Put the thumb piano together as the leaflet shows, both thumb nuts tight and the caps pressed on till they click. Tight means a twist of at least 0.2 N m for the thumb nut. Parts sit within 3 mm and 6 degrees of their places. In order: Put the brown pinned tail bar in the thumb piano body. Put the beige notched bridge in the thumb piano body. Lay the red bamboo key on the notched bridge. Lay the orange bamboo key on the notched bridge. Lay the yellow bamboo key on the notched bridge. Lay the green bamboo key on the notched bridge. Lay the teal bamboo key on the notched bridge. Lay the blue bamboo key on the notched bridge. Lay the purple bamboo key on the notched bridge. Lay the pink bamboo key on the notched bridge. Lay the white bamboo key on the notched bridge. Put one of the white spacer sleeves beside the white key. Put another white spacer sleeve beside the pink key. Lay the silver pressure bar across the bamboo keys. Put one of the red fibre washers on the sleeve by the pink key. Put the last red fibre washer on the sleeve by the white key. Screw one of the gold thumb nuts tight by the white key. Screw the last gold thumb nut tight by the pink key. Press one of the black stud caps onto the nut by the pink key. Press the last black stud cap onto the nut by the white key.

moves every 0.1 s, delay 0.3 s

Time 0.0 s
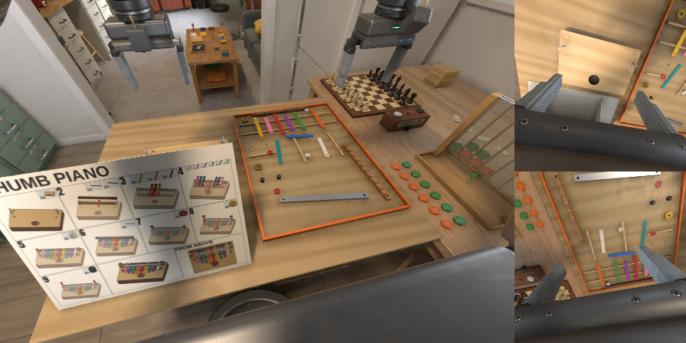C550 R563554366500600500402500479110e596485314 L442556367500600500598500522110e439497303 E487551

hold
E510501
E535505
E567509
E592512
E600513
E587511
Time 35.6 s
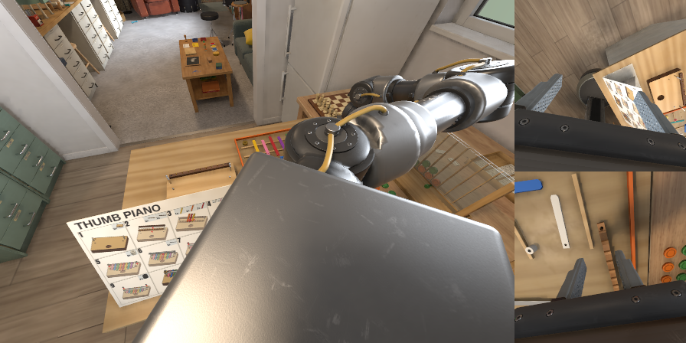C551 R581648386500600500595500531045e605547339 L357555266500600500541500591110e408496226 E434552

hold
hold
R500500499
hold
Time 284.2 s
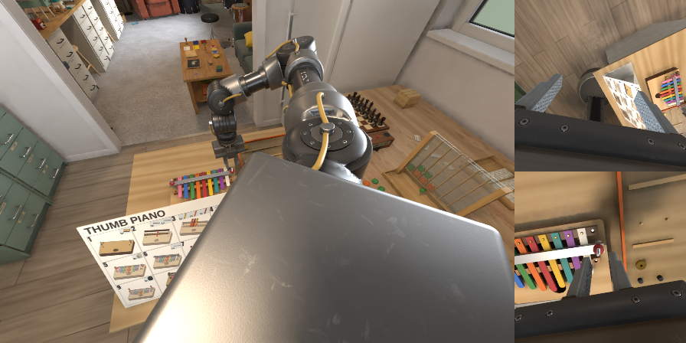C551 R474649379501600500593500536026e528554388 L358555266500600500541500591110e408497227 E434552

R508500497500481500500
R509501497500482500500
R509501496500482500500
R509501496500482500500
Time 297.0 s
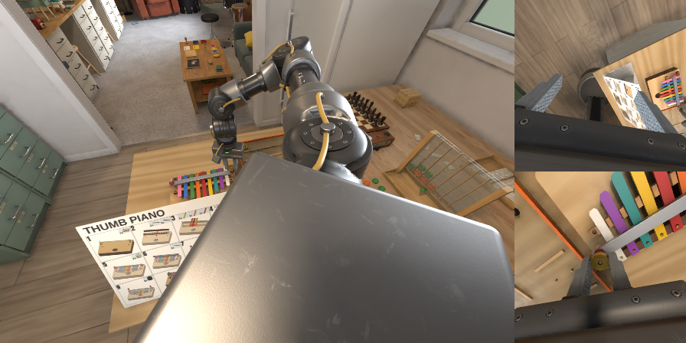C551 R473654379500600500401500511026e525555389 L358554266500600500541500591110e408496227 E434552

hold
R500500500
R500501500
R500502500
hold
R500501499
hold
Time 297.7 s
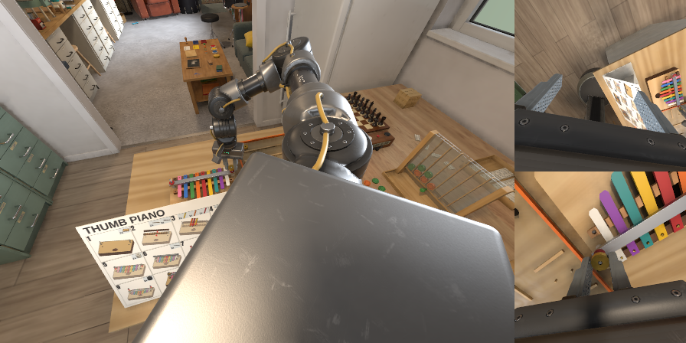C551 R473655379500600500401500511026e525555389 L358554266500600500541500591110e408496227 E434552

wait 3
R499500500
R499501500
R500502500
hold
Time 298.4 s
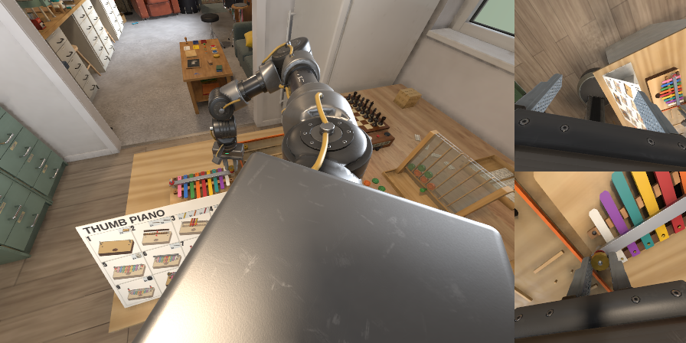C551 R473655379500600500401500511026e525556389 L358554266500600500541500591110e408496227 E434552

R500501500
hold
hold
R500500500
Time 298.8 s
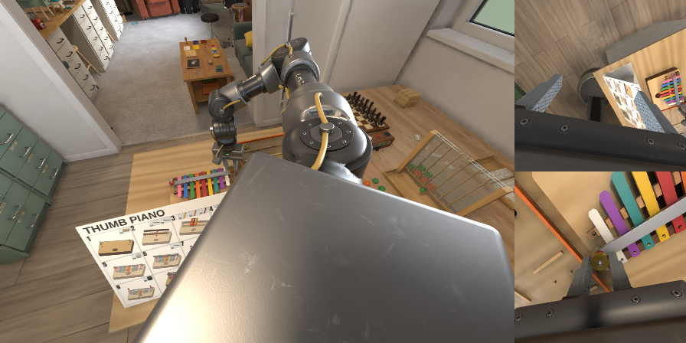C551 R473656379500600500401500511026e524556389 L358554266500600500541500591110e408496227 E434552

hold
hold
R500501500
R500502500
hold
R501503500
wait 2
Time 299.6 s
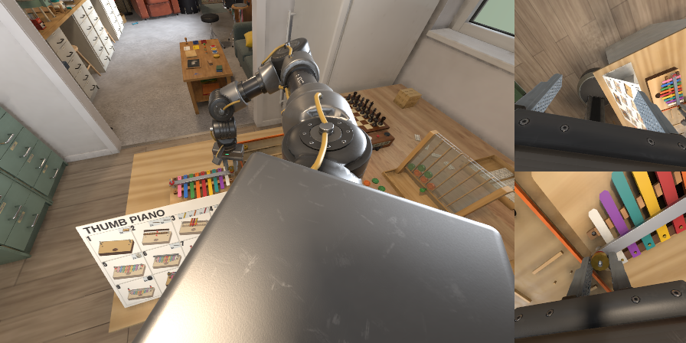C551 R473656380500600500401500511026e524556389 L358554266500600500541500591110e408496227 E434552

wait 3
R501503500500508500500
R501503499500516500500
R501503499500519500500
R500503499500519500500
R500503500500519500500
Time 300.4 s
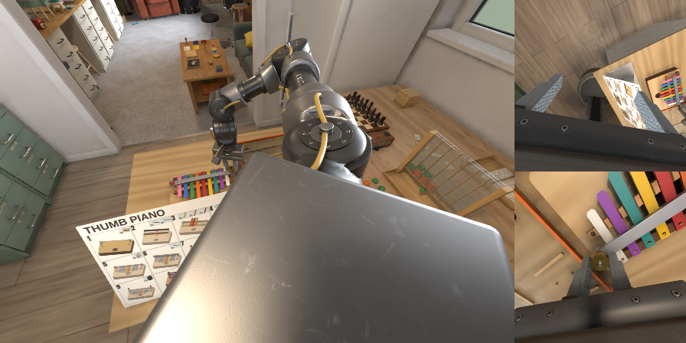C551 R473656380500600500402500518026e524556389 L358554266500600500541500591110e408496227 E434552

R500502500500519500500
R500502500500520500500
R500502500500520500500
R500502500500520500500
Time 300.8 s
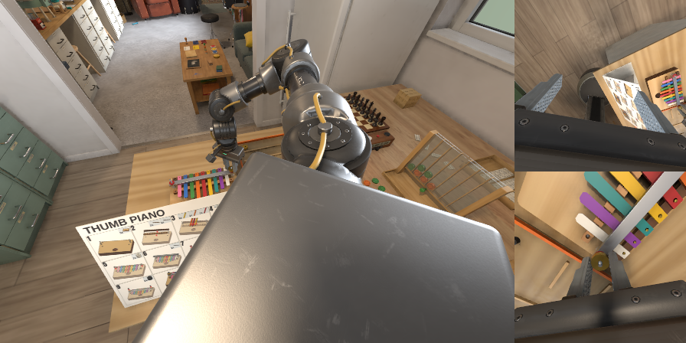C551 R473656380500600500410500544026e525557389 L358554266500600500541500591110e408496227 E434552

R500502499500519500500
R500502500500519500500
R500502500500519500500e498498500
R500502500500520500500
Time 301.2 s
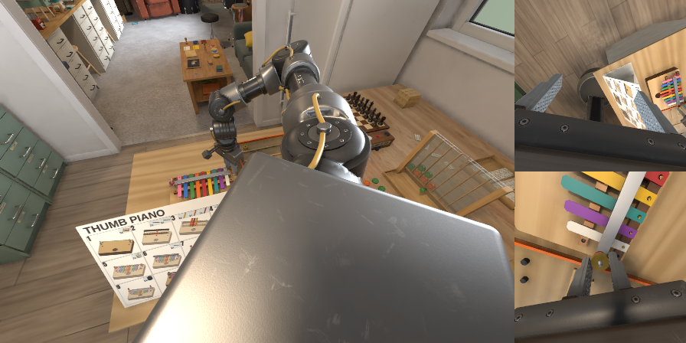C551 R473656379500600500424500565026e525557389 L358554266500600500541500591110e408496227 E434552

R500502500500520500500
R500502500500519500500
R500502500500519500500
R500502500500519500500
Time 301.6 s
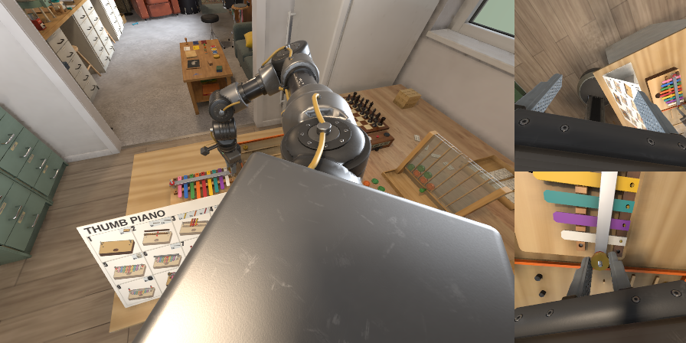C551 R473657380500600500444500583026e524557389 L357555266500600500541500591110e408497227 E434552

R500502500500520500500
R500502500500520500500
R499502500500520500500
R499502500500519500500
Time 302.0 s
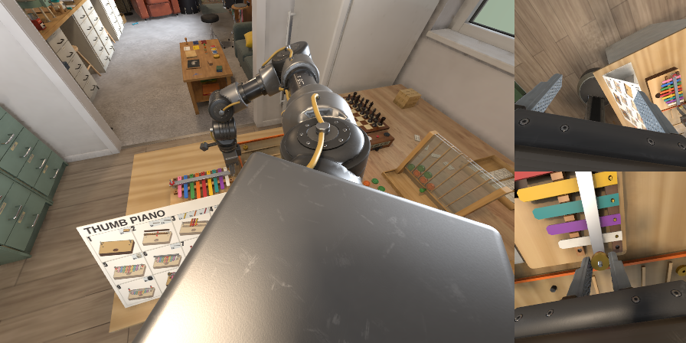C551 R473657379500600500472500596026e525558389 L358555266500600500541500591110e408497227 E434552

R499502500500518500500
R499502500500512500500
hold
hold
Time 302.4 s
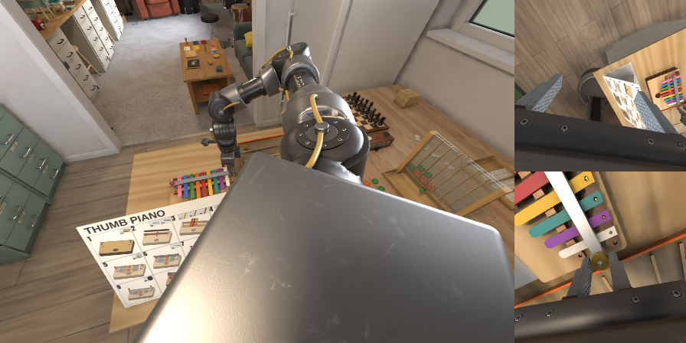C551 R473657380500600500500500600026e525558389 L357555266500600500541500591110e408497227 E434552

hold
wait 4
R500502500500508500500
R500503500500516500500
R500503500500519500500
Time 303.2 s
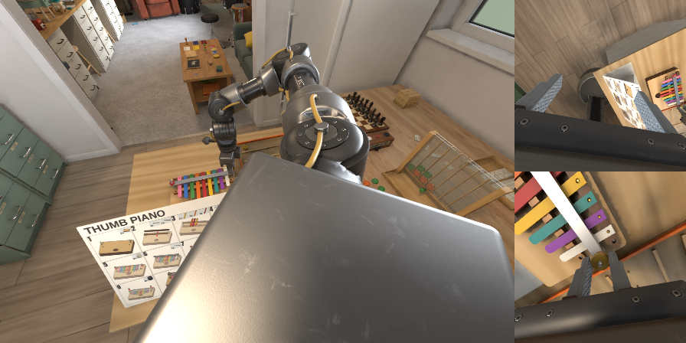C551 R473657380500600500507500600026e525559388 L358555266500600500541500591110e408497227 E434552

R500503500500519500500
R500503501500519500500
R500503501500520500500
R500503501500520500500
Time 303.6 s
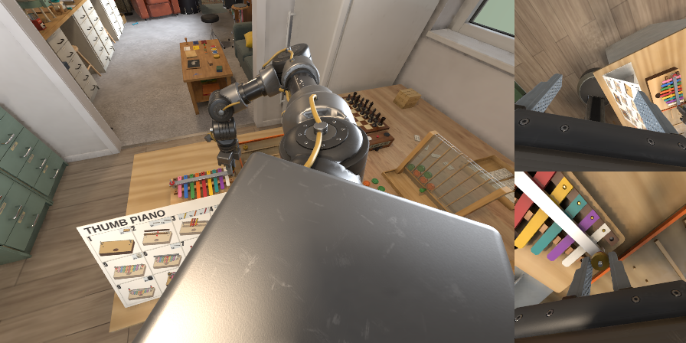C551 R473657380500600500528500596026e525559389 L358555266500600500541500591110e408497227 E434552

R500503500500519500500
R500503501500519500500e499499500
R500503501500520500500e499499500
R500503501500520500500e499500500
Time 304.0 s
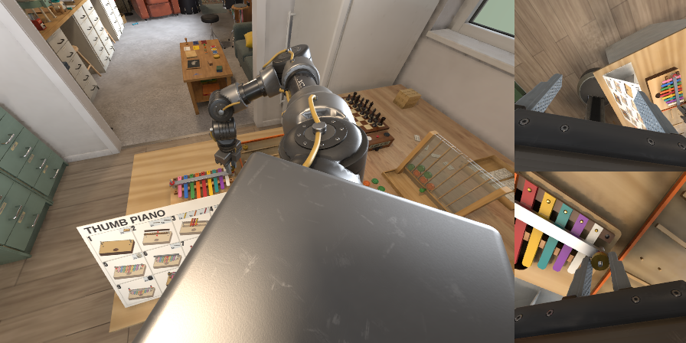C551 R473657380500600500553500585026e525559389 L358555266500600500541500591110e408497227 E434552

R500503501500520500500
R500503501500520500500
R500502501500519500500
R500503501500519500500
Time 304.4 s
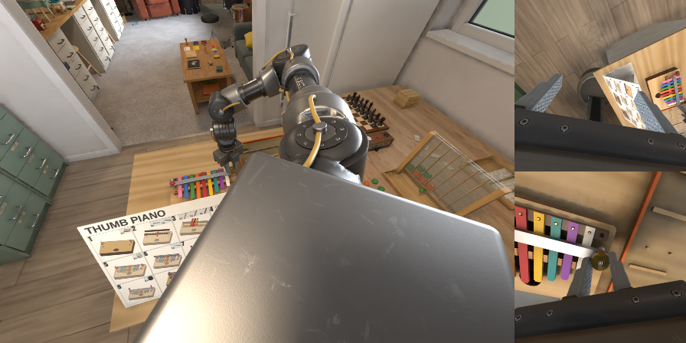C551 R473657380500600500575500567026e525559389 L358555266500600500541500591110e407497227 E434552

R500503501500520500500
R500503501500520500500
R500503501500520500500
R500503501500519500500
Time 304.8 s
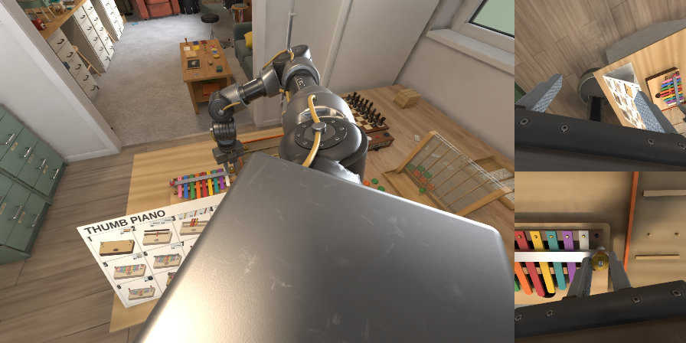C551 R473657380500600500590500544026e525560388 L358555266500600500541500591110e407497227 E434552

R500503501500519500500
R500503501500520500500
R500503501500520500500
R500503501500520500500
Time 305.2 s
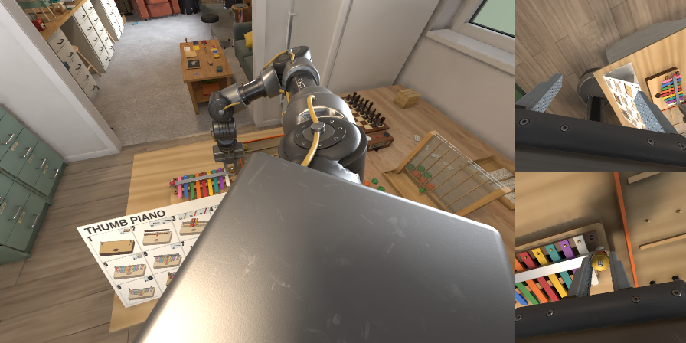C551 R473657380500600500598500517026e525560388 L358555266500600500541500591110e407497227 E434552

R501503501500518500500
R501503501500512500500
hold
hold
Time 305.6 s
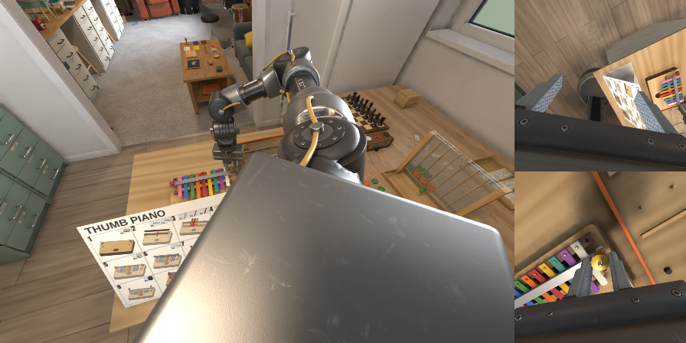C551 R473657380500600500599500489026e526561388 L358555266500600500541500591110e407497227 E434552

hold
R500503501500508500500
R500503501500516500500
R500503501500519500500e498498501
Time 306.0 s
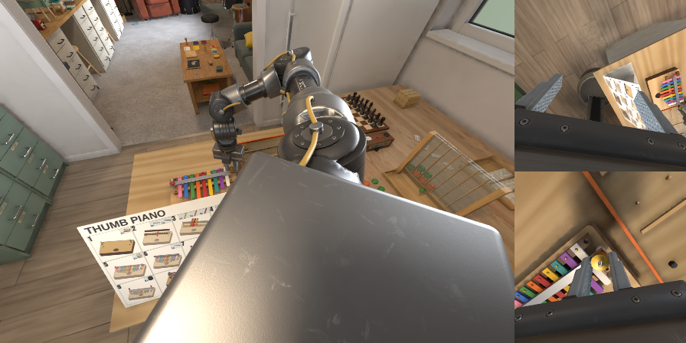C551 R473657380500600500598500482026e526561388 L358555266500600500541500591110e408497227 E434552

R500503501500519500500
R500503501500519500500
R501503501500519500500
R501503501500520500500
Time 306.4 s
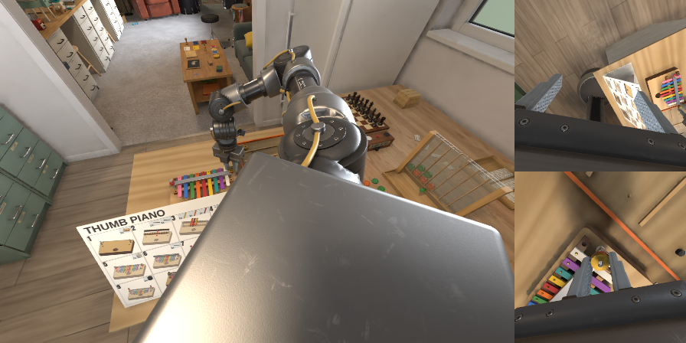C551 R473656380500600500593500462026e526559389 L358554266500600500541500591110e408496227 E434552

R501503501500520500500
R501503501500519500500
R501504501500519500500
R501504501500520500500
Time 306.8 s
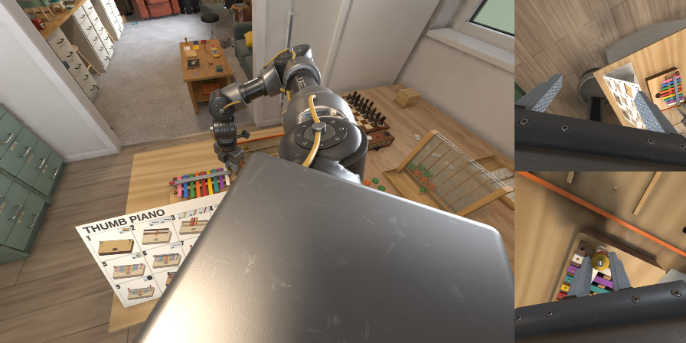C551 R473656380500600499578500438026e526559388 L358554266500600500541500591110e408496228 E434552

R501504501500520499500
R501504501500520499500
R501503501500519500500
R501503501500519500500
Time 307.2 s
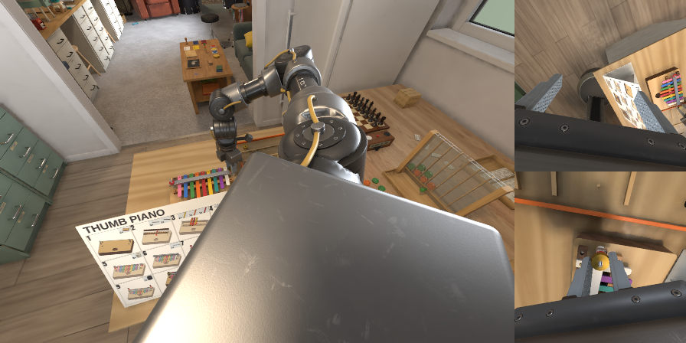C551 R473656380500600500558500419026e526560389 L358554266500600500541500591110e408496228 E434552

R501503501500520500500
R501503501500520500500
R501503501500518500500
R501503501500511499500
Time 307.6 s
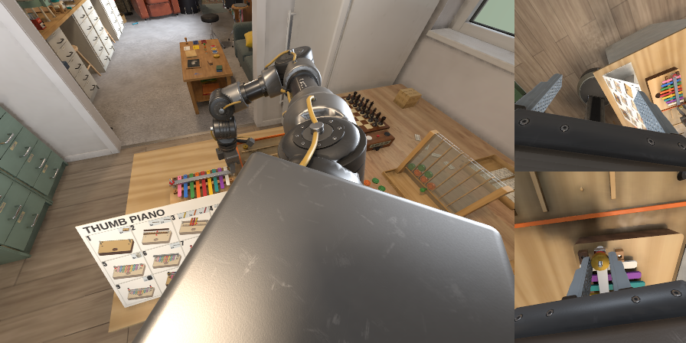C551 R473656380500600499534500406026e527560388 L358554266500600500541500591110e408496227 E434552

R501503501500505499500
hold
hold
hold
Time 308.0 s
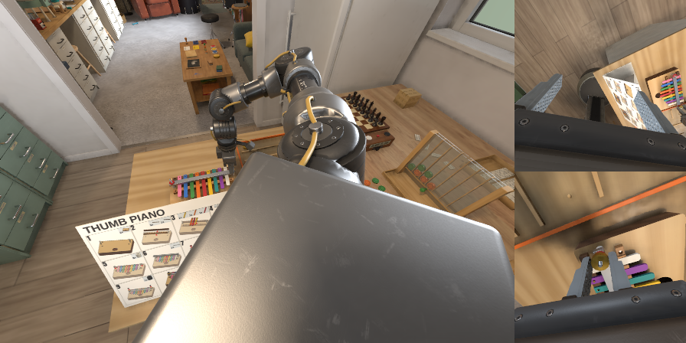C551 R473656380500600500515500401026e527561388 L358554266500600500541500591110e408496228 E434552

R501503500500507500500
R501503500500515500500
R501503501500518500500
R501503501500518500500
R501503500500519500500
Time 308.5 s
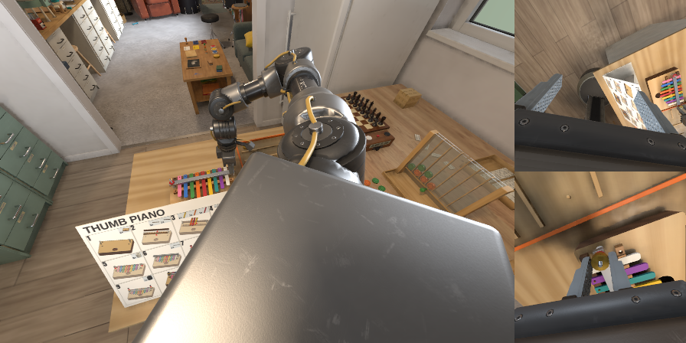C551 R473656380500600500510500401026e527561388 L358554266500600500541500591110e408496228 E434552

R501503500500519500500e498498500
R501503500500518499500
R501502500500518499500
R501502500500519500500
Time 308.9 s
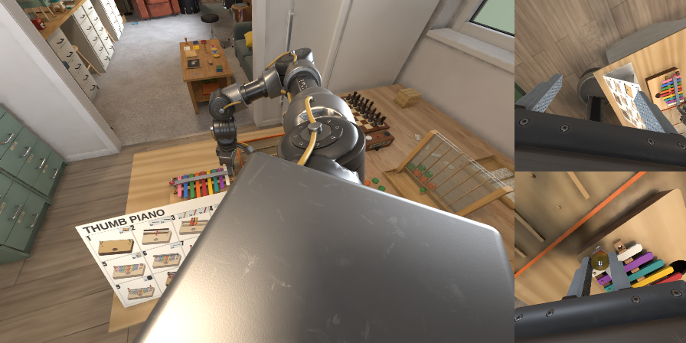C551 R473656380499600500484500401026e527561388 L358554266500600500541500591110e408496228 E434552

R501502500500519500500
R501502500500519500500
R501503500500518500500
R501502500500518500500
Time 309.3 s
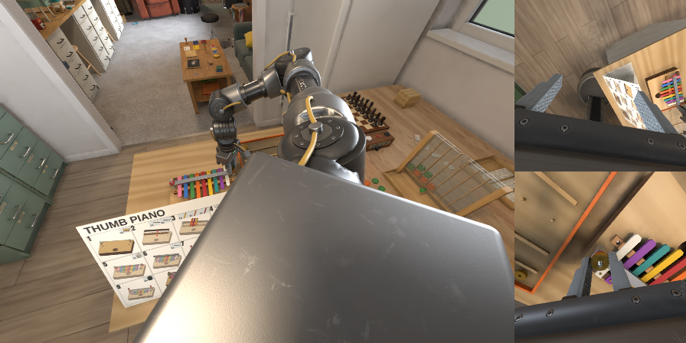C551 R473657380500600500459500409026e527561388 L358554266500600500541500591110e408497227 E434552

R501502499500518500500
R501502499500519500500
R501502500500519500500
R500503499500519500500
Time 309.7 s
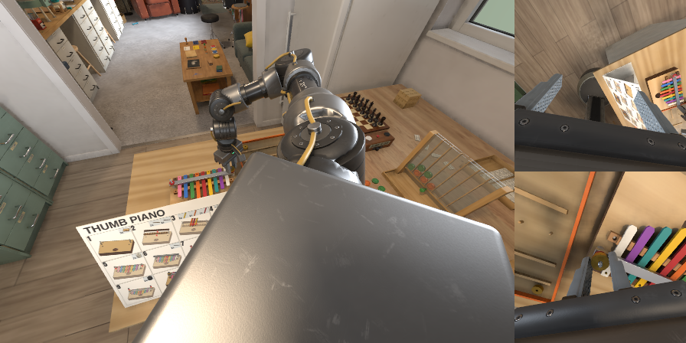C551 R473657380499600500436500423026e527561388 L358554266500600500541500591110e408497227 E434552

R500503499500518500500
R501503499499518500500
R501503500499517500500
R501503500499511499500
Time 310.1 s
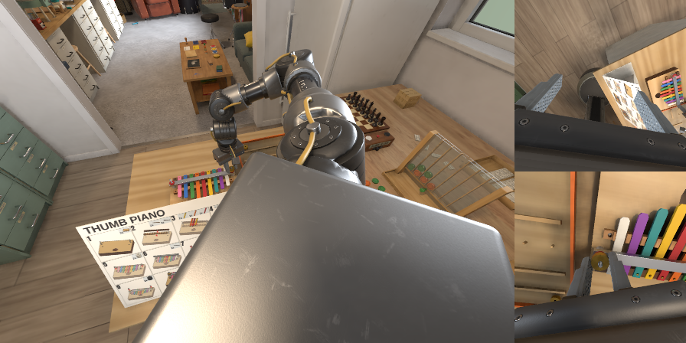C551 R473657379499600500420500440026e527562388 L358554266500600500541500591110e408497227 E434552

hold
R501503500500501500500
hold
hold
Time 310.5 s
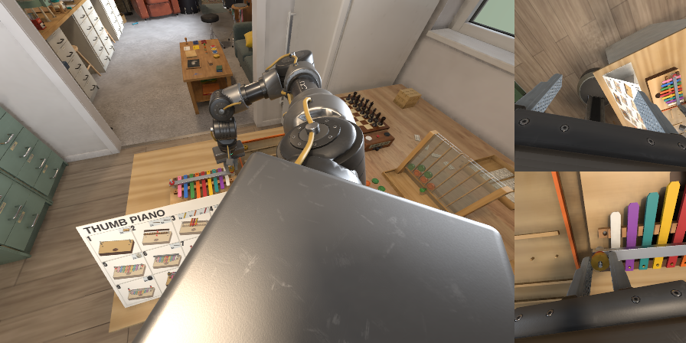C551 R473657380500600500407500462026e527562388 L358554266500600500541500591110e408497227 E434552

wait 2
R501503500500500500515
R501503500500500500511
R500502500
hold
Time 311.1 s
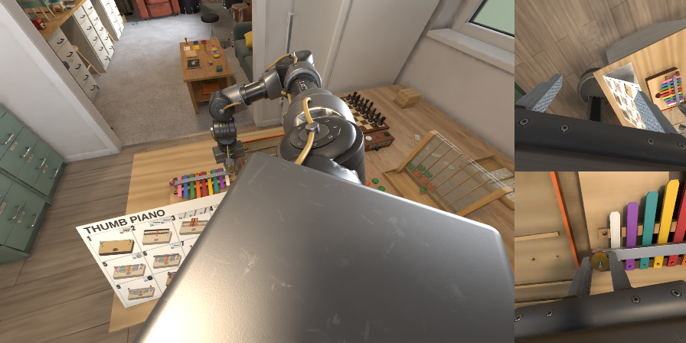C551 R473657380499600500407500463026e527562388 L358554266500600500541500591110e408497227 E434552

hold
R500498499
R500498500500499500500
R500499500500493500500
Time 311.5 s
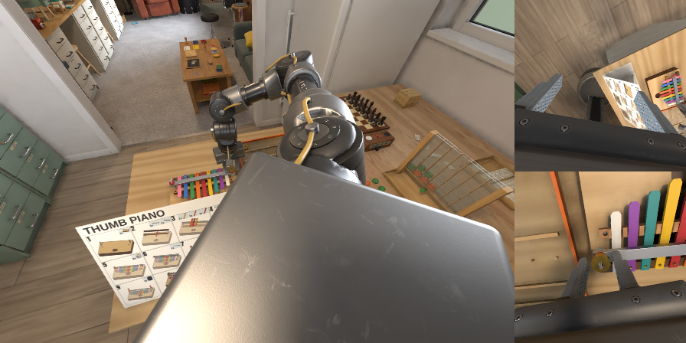C551 R473658379500600500407500463037e527562387 L358554266500600500541500591110e408496227 E434552

R500500500500485500500
R500500499500469500500
R500499499500454500500e497495501
R500499500500447500500
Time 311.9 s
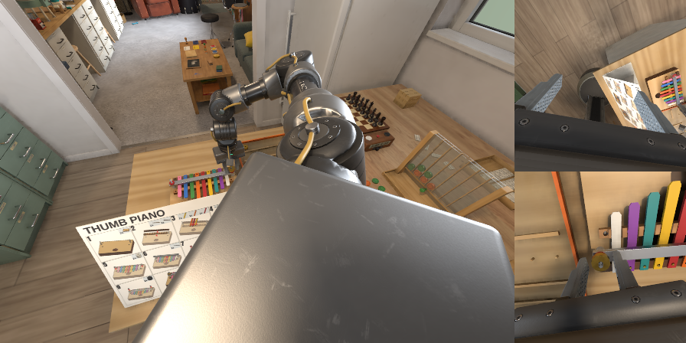C551 R473657379500600500409500460037e527562388 L358554266500600500541500591110e408497227 E434552

R500499500500446500500
R501500500500445500500
R500500500500446500500
R500500500500446500500
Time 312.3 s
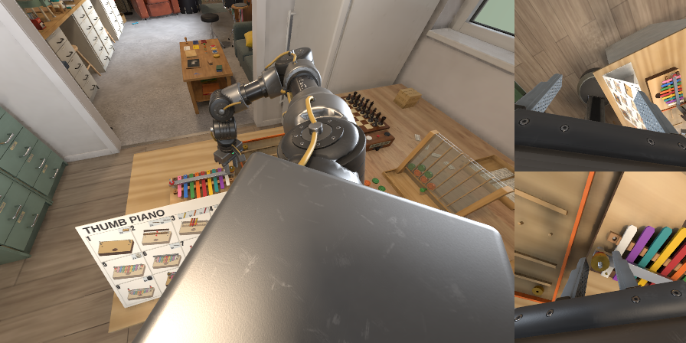C551 R473656379499600500446500416037e527561388 L358554266500600500541500591110e408496227 E434552

R500500499501446500500
R500500499501446500500
R500500500500446500500e497496500
R500500500500446500500
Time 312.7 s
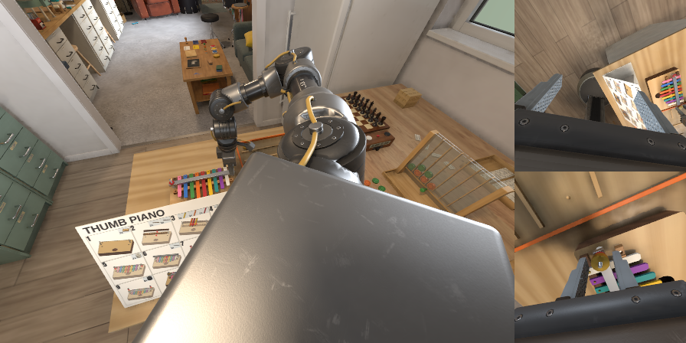C551 R473657379500600499522499402037e527561388 L358554266500600500541500591110e408496227 E434552

R500499500500445500500
R501500499500446500500
R500500500500446500500
R500500500500446500500
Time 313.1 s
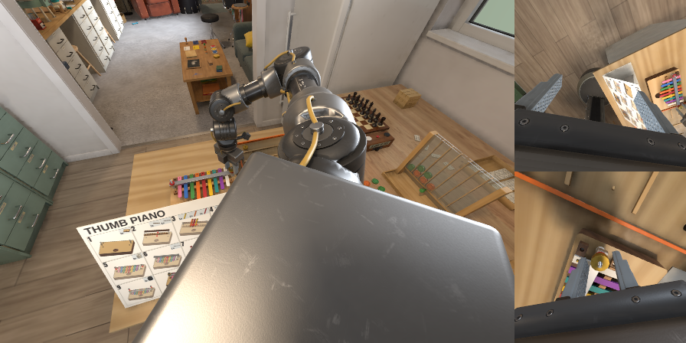C551 R473658379500600500584500447037e526561388 L357555266500600500541500591110e407497227 E434552

R500500500500446500500
R500500500500446500500e498496501
R499500500500446501500e498495501
R499499499500446501500
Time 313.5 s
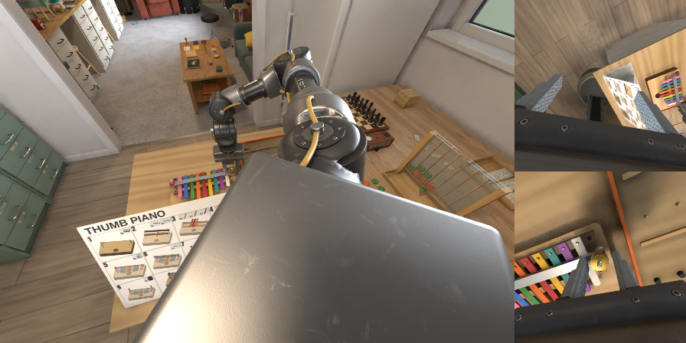C551 R473658379500600500599500513037e526560388 L358555266500600500541500591110e407497227 E434552

R501499499500445500500
R501499499500446500500
R500499500500446500500
R500500500500445500500
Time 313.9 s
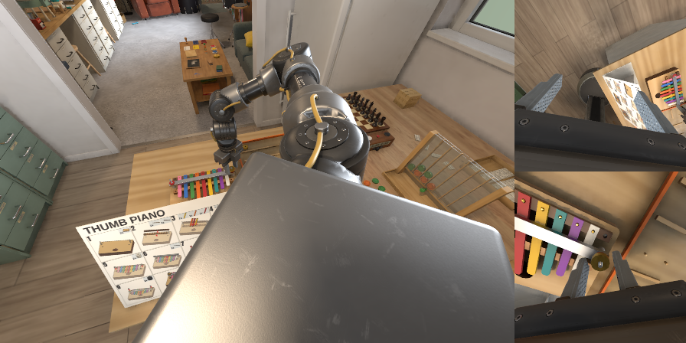C551 R473657379500600500553500585037e525558388 L358554266500600500541500591110e408497227 E434552

R500500500500446500500
R500500500500445500500e498497500
R500500500500446500500e498495501
R500500500500446500500e498495501
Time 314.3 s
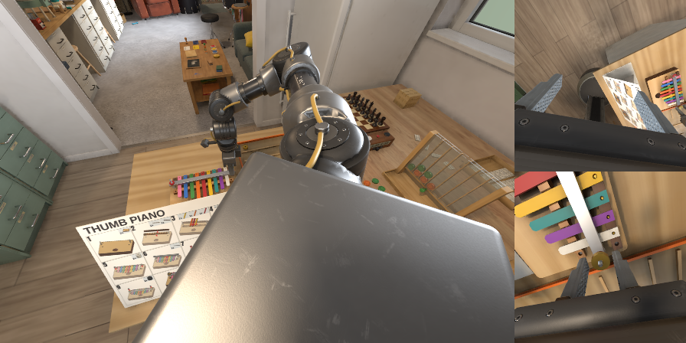C551 R473657379500600500478500598037e525558388 L358554266500600500541500591110e408497227 E434552

R500500499500449500500
R500499500500461500500
R500500500500476500500
R500499500500489500500
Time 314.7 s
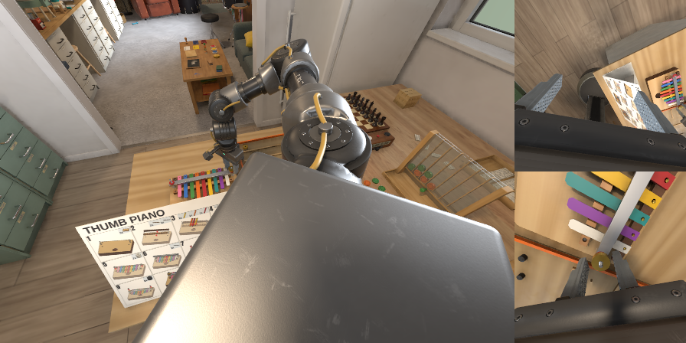C551 R473656379500600500415500552037e524556389 L358554266500600500541500591110e408496227 E434552

R500500500
hold
R500500500500500500500
hold
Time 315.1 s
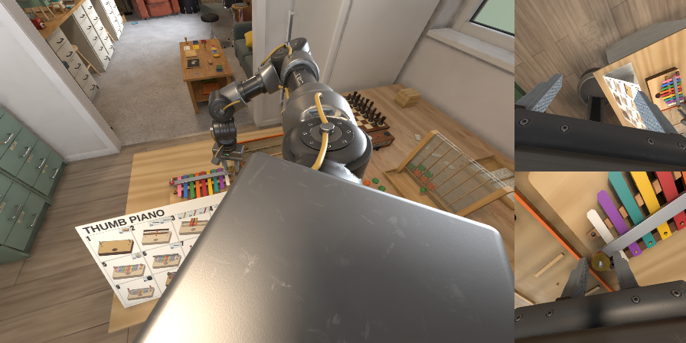C551 R473656379500600500401500516037e524556389 L358554266500600500541500591110e408496227 E434552

hold
hold
R499500500500500500496
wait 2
R500499500500500500496
hold
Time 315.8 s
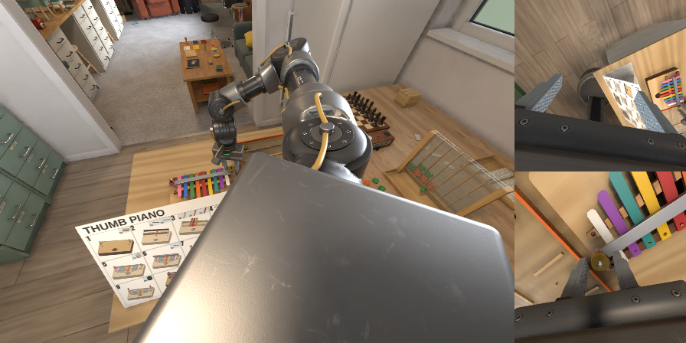C551 R473656379500600500401500514037e524556389 L358554266500600500541500591110e408496227 E434552

R500500499500500500496
R501500499
R500500499500500500496
R500500500
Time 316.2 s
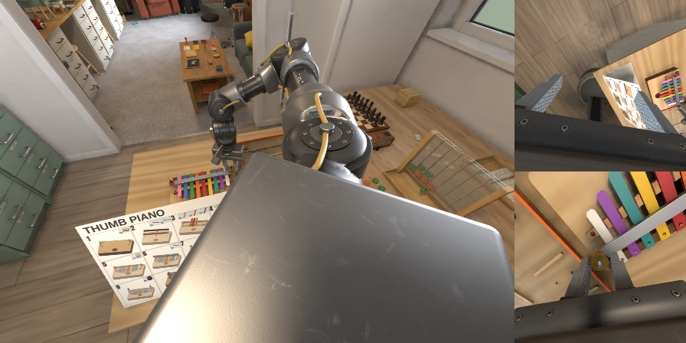C551 R473656379500600500401500514029e524556389 L358554266500600500541500591110e408496227 E434552

hold
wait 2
R500500500500508500500
R500500500500516500500
R500500500500519500500
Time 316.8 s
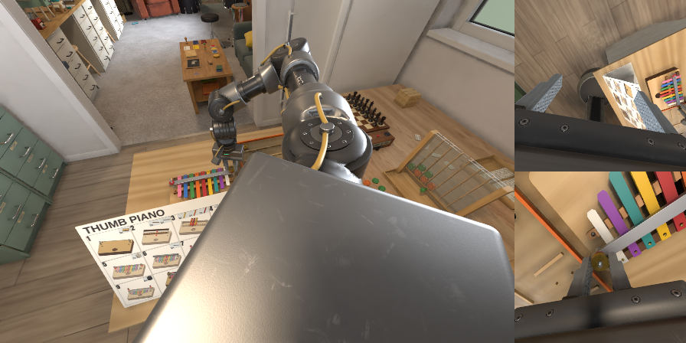C551 R473656379500600500401500514025e524556389 L358554266500600500541500591110e408496227 E434552

R500500500500519500500
R500500500500519500500
R500500500500518500500
R500501500500519500500
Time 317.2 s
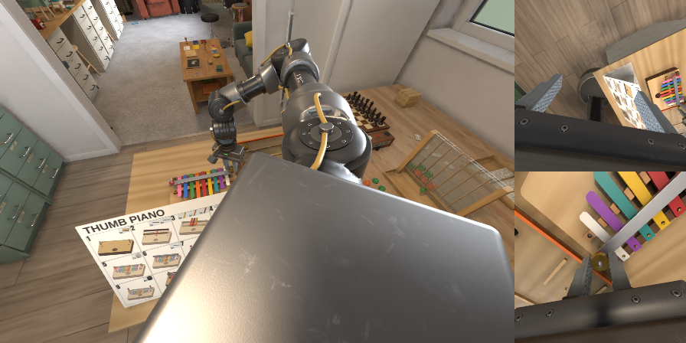C551 R473656379500600500406500535025e524556389 L358554266500600500541500591110e408496227 E434552

R500501500500519500500
R500501500500519500500
R500501500500519500500
R500501500500518500500
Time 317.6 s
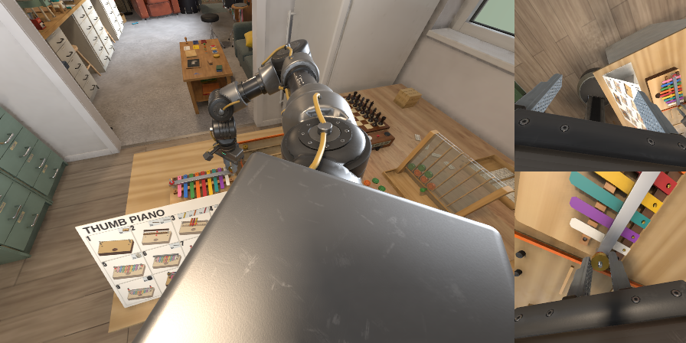C551 R473656379500600500419500559025e524557389 L358554266500600500541500591110e408496227 E434552

R500501500500518500500
R500501500500519500500
R500501500500519500500
R500501500500519500500e499498500
